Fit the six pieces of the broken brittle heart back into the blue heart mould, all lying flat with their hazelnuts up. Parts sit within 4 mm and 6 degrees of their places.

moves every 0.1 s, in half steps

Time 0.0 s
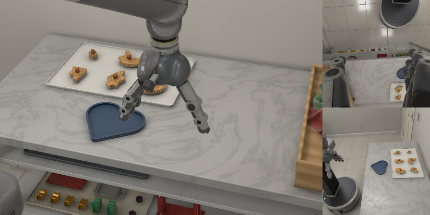C537 R493683490500600500410500543152t500408676i530590678m500590678r470590678e412579445

hold
B504500502
B513500508
B525500516
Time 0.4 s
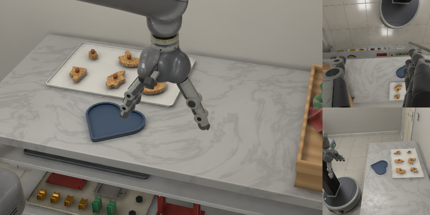C537 R493682494500600500409500541152t500408676i530590678m500590678r470590678e413579447

B537501524
B547501530
R499500506 B554502534
B560502538
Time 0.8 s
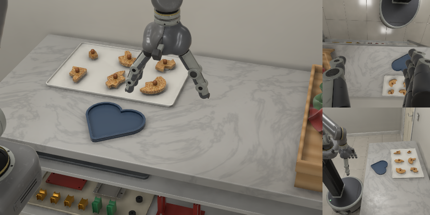C537 R495682521500600500406500534152t500408676i530590678m500590678r470590678e419579468

B563502539
B563502539
B560502539
B556502535
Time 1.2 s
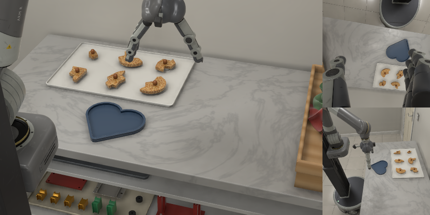C537 R494683565500600500402500521152t500408676i530590678m500590678r470590678e425579499

B548502530
B538501523
B527501515
R501498493 B515500509
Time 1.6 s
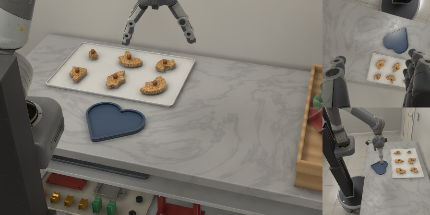C537 R491683586500600500401500514152t500408676i530590678m500590678r470590678e427579518

hold
hold
hold
hold
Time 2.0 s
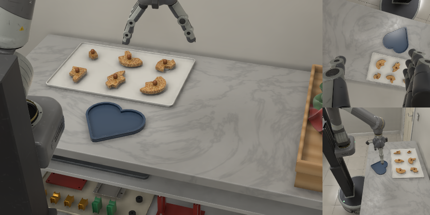C537 R491682586500600500401500514152t500408676i530590678m500590678r470590678e427579519

hold
R499500498
hold
hold
hold
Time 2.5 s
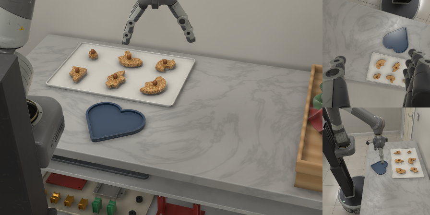C537 R491683586500600500401500514152t500408676i530590678m500590678r470590678e426579519

Ri500502499r500502499
Ri500511495r500511495
Ri500517491r500517491
Ri500523487r500523487
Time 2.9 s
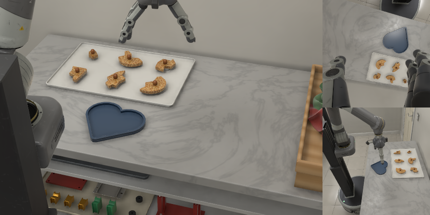C537 R491683586500600500401500514152t500408676i530600674m500590678r470600674e426579519

Ri500521487r500521487
Ri500518487r500518487
hold
hold
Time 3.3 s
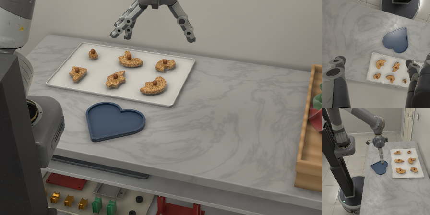C537 R491683586500600500401500514152t500407676i530624658m500590678r470624658e426579519

hold
R499500503500504500500t500508500m500492500
R499502507500514500500t500512500m500488500
R499506518500534500500t500511500m500489500
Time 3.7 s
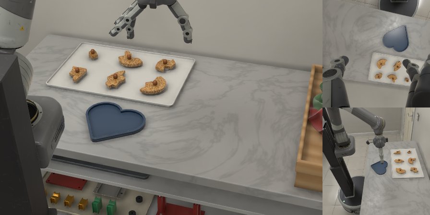C537 R490683587500600500403500523140t500417677i530625657m500580679r470625657e427579520

R499512529500554500500t500509499m500490499
R495520536500568500500t500507499m500489499
R495526541500576500500t500507500m500489500
R496532543500580500500t500507500m500488500
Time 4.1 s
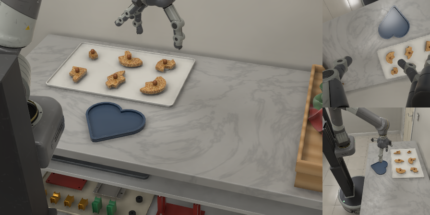C537 R490688595500600500428500569118t500425676i530625657m500567678r470625657e431581524

R497536542500582500500t500507500m500488500
R495540541502582499500t500508500m500488500
R496544543501580497500t500508499m500488500
R494546543502580499500t500509499m500488500e526518533
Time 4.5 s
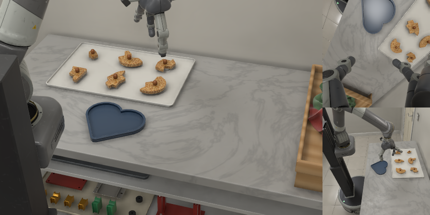C537 R489697605500600499482501598094t500434676i530625657m500552678r470625657e437584531

R494550543502582499500t500509500m500488500e527520535
R496554543502582499500t500509500m500488500
R496558545502582499500t500510500m500488500
R497562546502584499500t500510500m500488500
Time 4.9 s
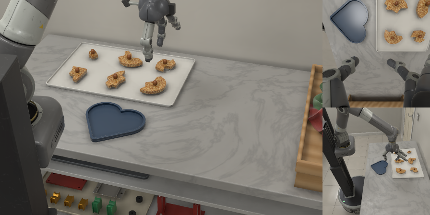C537 R488709615500600500545501589069t500445676i530625657m500537678r470625657e442590541

R496566545502586499500t500510500m500488500
R496568545502586499500t500512500m500489500
R494570545501586497500t500512500m500495500
R494576545501586497500t500512500m500497500
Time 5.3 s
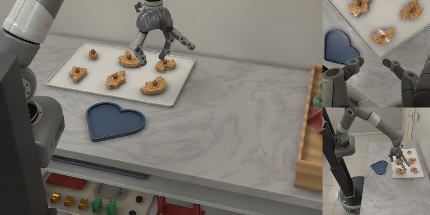C537 R487725624500600499591500542046t500457676i530625657m500526678r470625657e445597554

R496574543502582499500t500512500e509544559
R498566538502574499500t500512500e507542551
R499552529502558499500t500502499m500496499
R499532518502534499500t500508498i500498502m500484495r500498502
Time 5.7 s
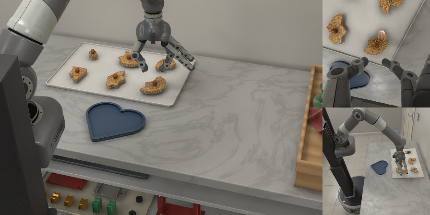C537 R486738632499600499600501494033t500467676i530625657m500523678r470625657e446606566

R499514509501514497500t500505500i500500499m500500501r500500499
R501504502501504497500t500504500m500505501
Rt500502501i500502498m500508502r500502498
Ri500505496r500505496
